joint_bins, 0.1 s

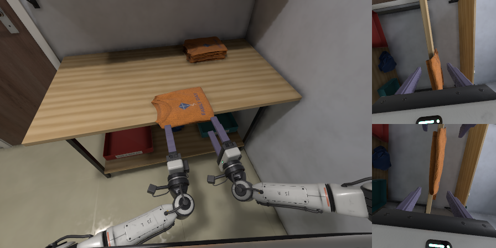R joints 34 39 -94 93 -70 -64 36, 532 -133 778, 97 23 1, -1 0 100, 85. L joints 12 8 -70 81 -78 -76 12, 501 44 777, 99 17 0, 0 0 100, 85. Torso joints 332. Base. Head -3 52. Camera 145 -4 1295, 62 -3 -78, -5 -100 0

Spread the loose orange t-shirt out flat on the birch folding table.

130 125 130 124 131 131 127 169 131 126 130 123 129 130 130 170 128 128 128 128 128 128
